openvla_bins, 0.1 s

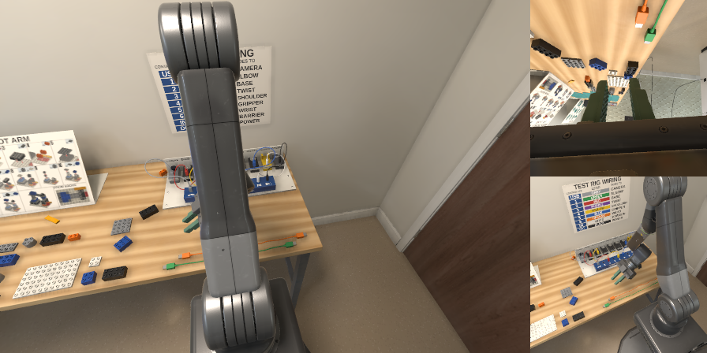R -240 150 727, -74 57 36, 31 76 -57, 25. Base. Head -12 44. Camera 755, 0 -72 -70

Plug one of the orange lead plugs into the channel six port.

123 145 136 120 131 133 58 128 128 128 128 128
